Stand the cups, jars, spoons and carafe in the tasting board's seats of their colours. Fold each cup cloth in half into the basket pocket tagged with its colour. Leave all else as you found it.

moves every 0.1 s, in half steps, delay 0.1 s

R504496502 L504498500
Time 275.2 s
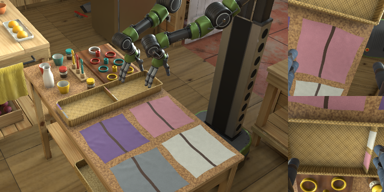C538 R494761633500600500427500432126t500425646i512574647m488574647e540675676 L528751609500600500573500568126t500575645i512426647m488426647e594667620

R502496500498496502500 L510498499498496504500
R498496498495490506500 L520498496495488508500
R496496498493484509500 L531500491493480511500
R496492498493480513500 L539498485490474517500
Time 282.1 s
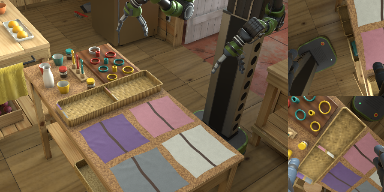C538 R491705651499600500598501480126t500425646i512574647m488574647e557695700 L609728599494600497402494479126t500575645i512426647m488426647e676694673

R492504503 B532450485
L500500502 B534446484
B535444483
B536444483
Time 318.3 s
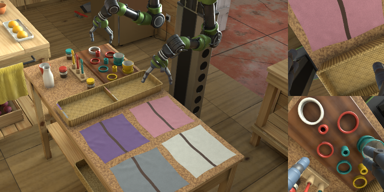C538 R442756718500600500600500494094t500444645i512555647m488555647e527738759 L528766625495600498400495492126t500575645i512426647m488426647e605732689

R401486511500510502500
R399488503502508502500
R398490497502508502500
R392492492
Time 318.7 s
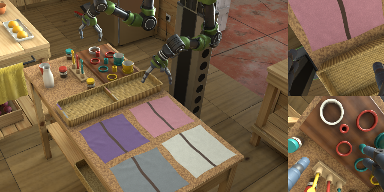C538 R426754720500600500599500489094t500444645i512555647m488555647e514739751 L528766625495600498400495492126t500575645i512426647m488426647e605732689

R391494488500506500500
R389494484500506500500
R389492482500506502500
R394492478500506502500
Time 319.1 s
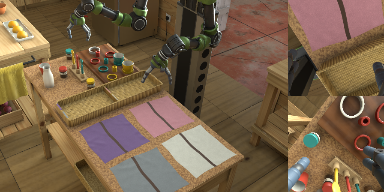C538 R408754718501600500599499485094t500444645i512555647m488555647e498737745 L527766625495600498400495492126t500575645i512426647m488426647e605732689

R398494473
R407494468500504502500
R413496462
R420498455
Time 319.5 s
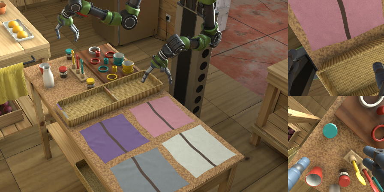C538 R392753714500600500598500483094t500444645i512555647m488555647e484732740 L527766625495600498400495492126t500575645i512426647m488426647e605732689

R424504447
R430512433
R431518423
R435524416
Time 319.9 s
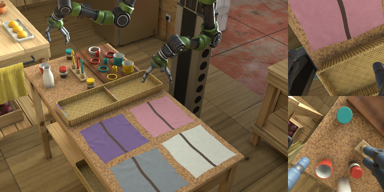C538 R379754705500600500598500482094t500444645i512555647m488555647e473726735 L527766625495600498400495492126t500575645i512426647m488426647e605732689

R439530414
R445536419
R452538427
R461540440
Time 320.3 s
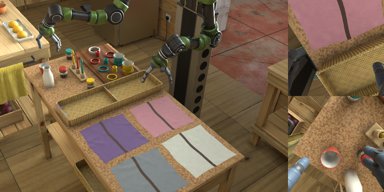C538 R368760692500600500598500482094t500444645i512555647m488555647e463718727 L527766625495600498400495492126t500575645i512426647m488426647e605732689

R472542453
R481546468
R490552479
R493556485
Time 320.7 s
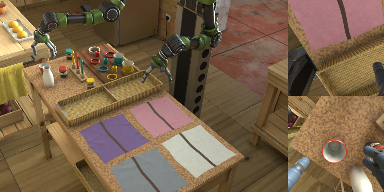C538 R363767685500600500598500482094t500444645i512555647m488555647e458712722 L527766625495600498400495492126t500575645i512426647m488426647e605732689

R497560490
R495560491
R497562492
R499556494
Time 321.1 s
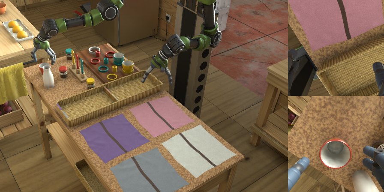C538 R362777683500600500598500482094t500444645i512555647m488555647e455709720 L528766625495600498400495492126t500575645i512426647m488426647e605732689

R500544496
R502528498
hold
hold
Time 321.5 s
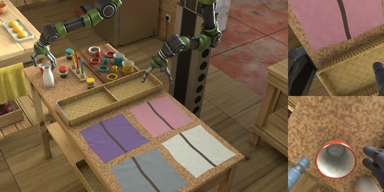C538 R362784682500600500598500482094t500444645i512555647m488555647e453705718 L527766625495600498400495492126t500575645i512426647m488426647e605732689

hold
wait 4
R504498502
hold
hold
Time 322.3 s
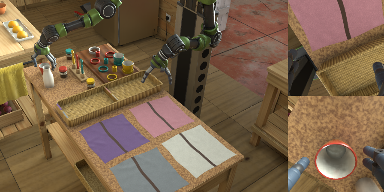C538 R362784682500600500598500482094t500444645i512555647m488555647e453705718 L527766625495600498400495492126t500575645i512426647m488426647e605732689

R502496502
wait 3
Rt500505500i500495500m500496500
hold
Rt500505500i500495500m500496500
R502500502t500505500i500495500m500496500
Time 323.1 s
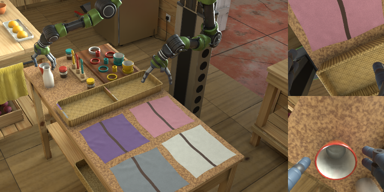C538 R362784682500600500598500482088t500447645i512552647m488552647e453705719 L527766625495600498400495492126t500575645i512426647m488426647e605732689

Rt500505500i500495500m500496500
Rt500505500i500495500m500496500
Rt500505500i500495500m500496500
Rt500505500i500495500m500496500
